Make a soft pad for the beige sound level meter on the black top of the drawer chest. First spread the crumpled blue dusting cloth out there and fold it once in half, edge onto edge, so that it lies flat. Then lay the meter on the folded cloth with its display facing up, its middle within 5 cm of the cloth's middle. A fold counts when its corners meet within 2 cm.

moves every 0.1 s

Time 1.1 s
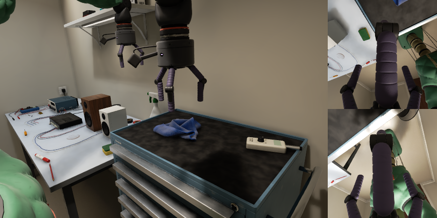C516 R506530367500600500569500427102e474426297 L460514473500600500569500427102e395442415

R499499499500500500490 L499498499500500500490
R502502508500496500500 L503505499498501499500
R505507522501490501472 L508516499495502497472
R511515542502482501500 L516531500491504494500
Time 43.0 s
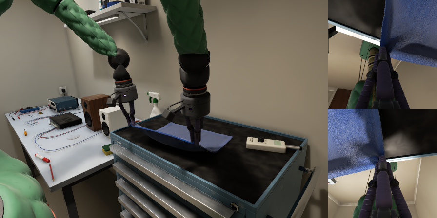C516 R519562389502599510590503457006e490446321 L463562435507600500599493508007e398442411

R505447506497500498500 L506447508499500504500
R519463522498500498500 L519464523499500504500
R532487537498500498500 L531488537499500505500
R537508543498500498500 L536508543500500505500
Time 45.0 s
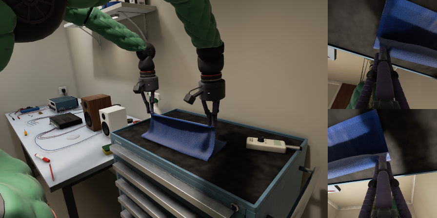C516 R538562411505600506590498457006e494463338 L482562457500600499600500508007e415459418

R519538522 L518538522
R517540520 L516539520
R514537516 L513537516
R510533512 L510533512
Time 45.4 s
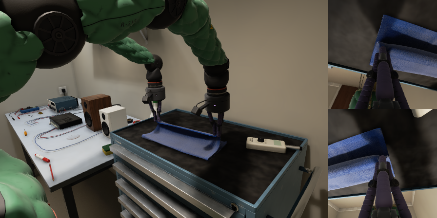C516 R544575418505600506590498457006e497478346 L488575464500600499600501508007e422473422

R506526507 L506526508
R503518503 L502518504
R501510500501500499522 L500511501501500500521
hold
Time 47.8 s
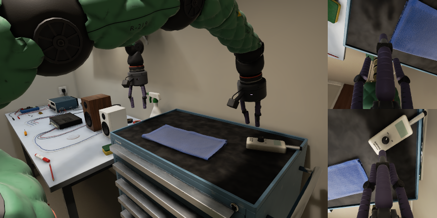C516 R575561410522596517590487457028e504478338 L467554463501600500600499508066e402451419

R563526495509498485500 L433482481499500501536
R548531504508499487500 L443487484
R530525507506500490500 L459492488
R515515507
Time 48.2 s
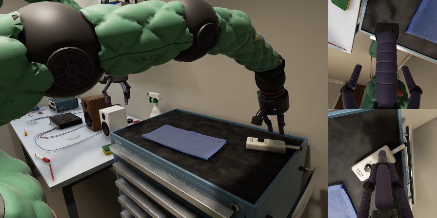C516 R593570410534590526588479457028e508492337 L448549458500600500600500508102e388441414

L489498496
hold
hold
hold
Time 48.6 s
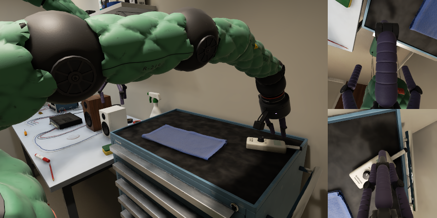C516 R595572411537589527587477457028e508494338 L446549457500600499600500508102e386440414

R498498498
hold
hold
L499498500
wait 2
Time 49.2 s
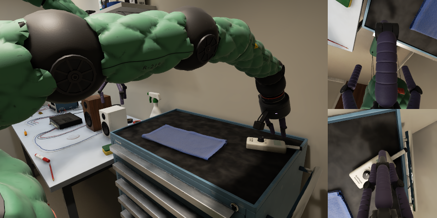C516 R595572411537589527587477457028e508494338 L446549457500600499600500508102e386440414

R498498499
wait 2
R498506499500499500500
R497513499
R497519498
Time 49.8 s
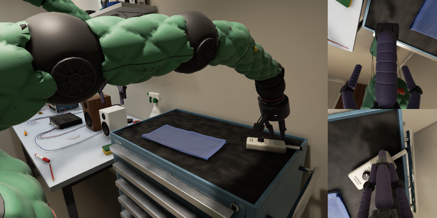C516 R594575411537589528588477458028e508495338 L446549457500600499600500508102e386440414

R498518498
R498514498
R497510498500500500500
R492506495499500501500
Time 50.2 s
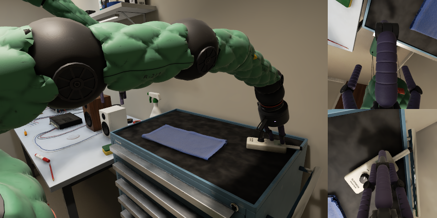C516 R594578411537589528587477457028e509498339 L446549457500600499600500508102e386440414

R485506490497499503500
R475506485496493505500
R467506482494486507500
R461506482493477508500
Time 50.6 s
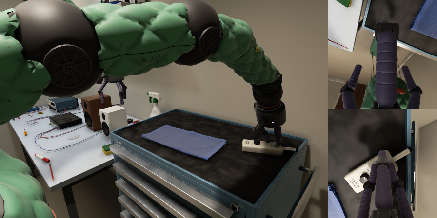C516 R588578408531591527592479466028e509492336 L446549457500600499600500508102e386440414

R460506483492471507500
R464506484493475506500
R470504486494483505500
R480497489
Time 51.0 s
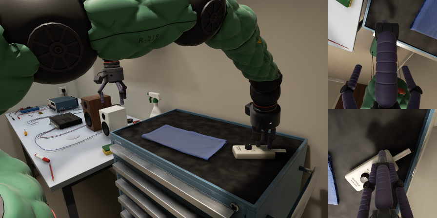C516 R578579403519594527598483491027e509484332 L446549457500600499600500508102e386440414

R487490493498499504503
R494484496499513507500
R497481498500528510523
R495482497499540514500
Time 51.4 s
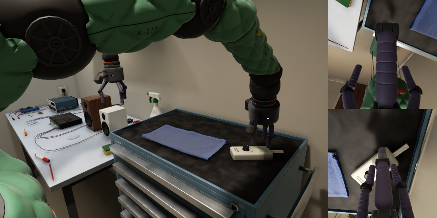C516 R576575402515596523596491475047e509481331 L446549457500600499600500508102e386440414

R493486496498547515533
R491487495498550515500
R489489494497552514535
R486492493496552513500
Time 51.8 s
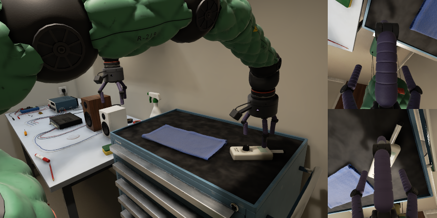C516 R573571401509599514570504428089e508483334 L446549457500600499600500508102e386440414

R485495492495552512521
R485498492495552510500
R485500492494551509500
R486501493494545506500
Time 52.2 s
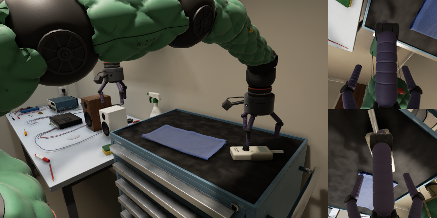C516 R569571399503600505519504402102e507485337 L446549457500600499600500508102e386440414

R489500494495536505500
R493499496497523503500
hold
hold
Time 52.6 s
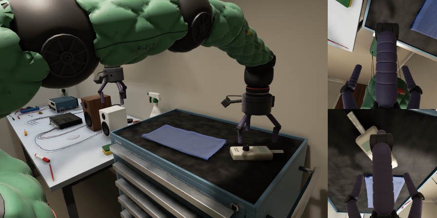C516 R567571398500600500493500400102e506486338 L446549457500600499600500508102e386440414

hold
hold
R499510497499500499500
R500522496
R500536496
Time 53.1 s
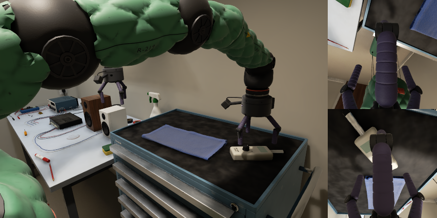C516 R567574398500600500493500400102e506488339 L446549457500600499600500508102e386440414

R500540497
R500535498
R499525498
R499513498
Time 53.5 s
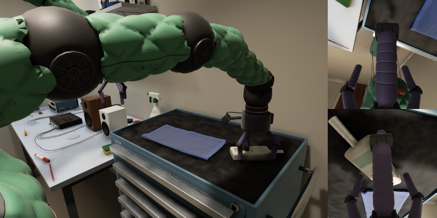C516 R567586397500600499493499400102e507496340 L446549457500600499600500508102e386440414

hold
hold
R499499499500500500467
R499498499
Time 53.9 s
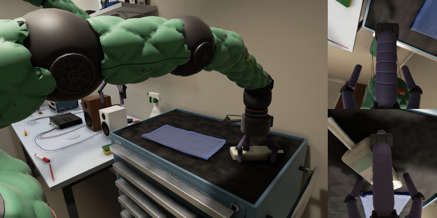C516 R567588397500600499493499400102e507497340 L446549457500600499600500508102e386440414

hold
hold
hold
hold
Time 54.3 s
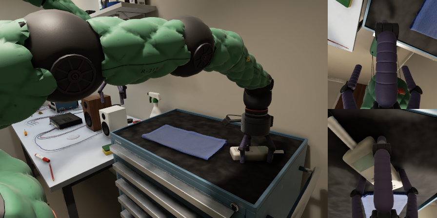C516 R567588397500600499493499400079e507497340 L446549457500600499600500508102e386440414

hold
hold
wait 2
R496485500
R490472504500501500500
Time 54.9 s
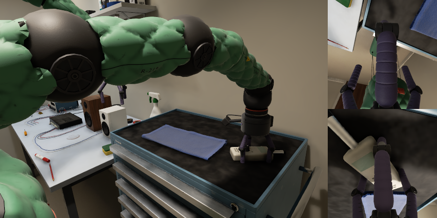C516 R567588397500600499493499400078e507496340 L446549457500600499600500508102e386440414

R477459514501504500500
R463455523500508500500
R449463531500511500500
R442472537500514500500
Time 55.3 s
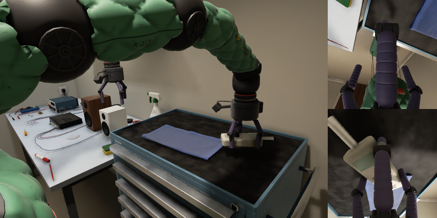C516 R558575403501600500486500401078e503484341 L446549457500600499600500508102e386440414

R437483539500515500500
R436490541500515500500
R436496540501515500500
R436500540501516500500
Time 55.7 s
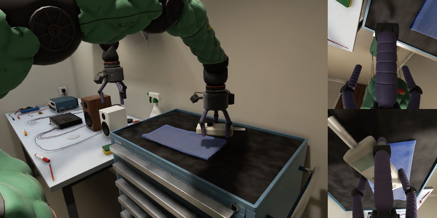C516 R538571417501600499470499405078e494477347 L446549457500600499600500508102e386440414

R436503540501516500500
R437507540501515500500
R438516539500513501500
R443524535500511501500
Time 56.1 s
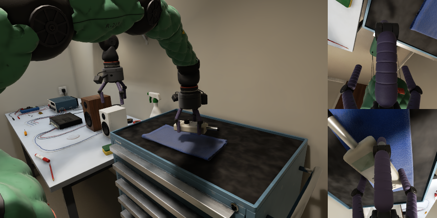C516 R518574430501600499454500411078e485478356 L446549457500600499600500508102e386440414

R457529526500508501500
R473528516501504500500
R487522507
R495515501
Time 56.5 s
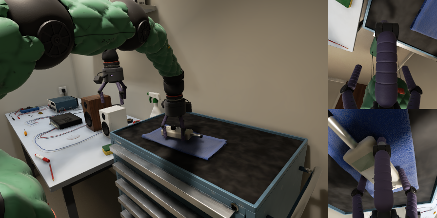C516 R507584437500600499448499415078e480485362 L446549458500600499600500508102e386440414

hold
hold
hold
hold
hold
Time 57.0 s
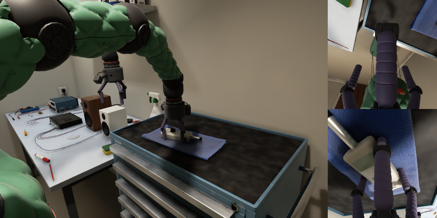C516 R506585438500600500448500414078e480486363 L446549457500600499600500508102e386440414

R500500498500500500519
hold
hold
hold
hold
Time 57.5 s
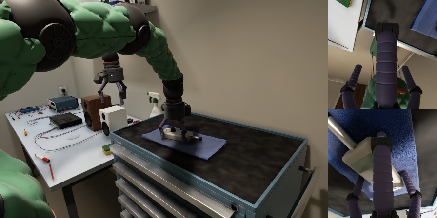C516 R506586437500600500448500414097e480486363 L446549457500600499600500508102e386440414

hold
R500490497
R500478496
R501461491
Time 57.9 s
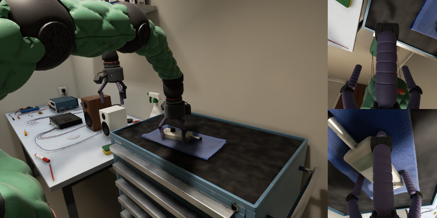C516 R506584437500600500448500414097e480485362 L446549457500600499600500508102e386440414

R503447482
R507441470
R510442458
R513450448500500500503
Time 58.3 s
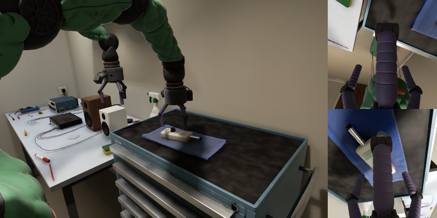C516 R508567430501600500448501415097e481470354 L446549457500600499600500508102e386440414

R515458440
R516466435499500501504
R516473432
R515480435
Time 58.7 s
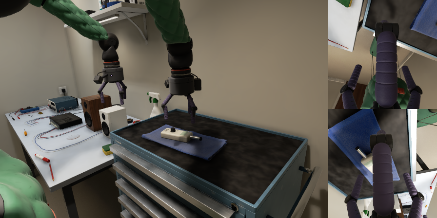C516 R513555411501600500448501415101e484454338 L446549457500600499600500508102e386440414

R513486444
R509491460
R505495477
R502497490
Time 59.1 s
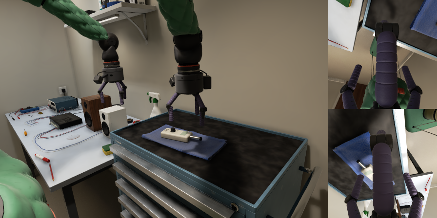C516 R517552397500600500448500414101e485447327 L446549457500600499600500508102e386440414

hold
hold
hold
hold
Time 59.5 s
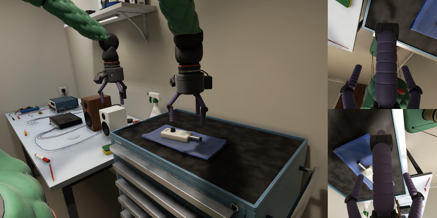C516 R517552396500600499448500414101e485447326 L446549457500600499600500508102e386440414

hold
hold
hold
hold
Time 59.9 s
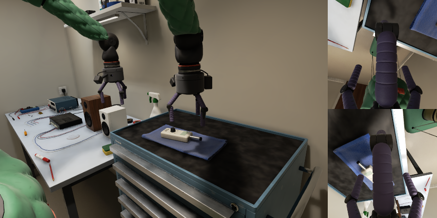C516 R517552396500600499448499415101e485447326 L446549457500600499600500508102e386440414

hold
hold
hold
hold
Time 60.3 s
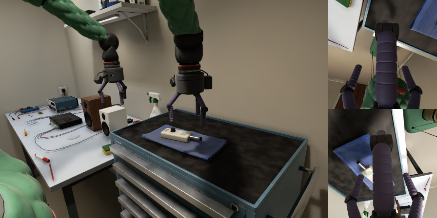C516 R517552396500600499448499415101e485447326 L446549457500600499600500508102e386440414

done
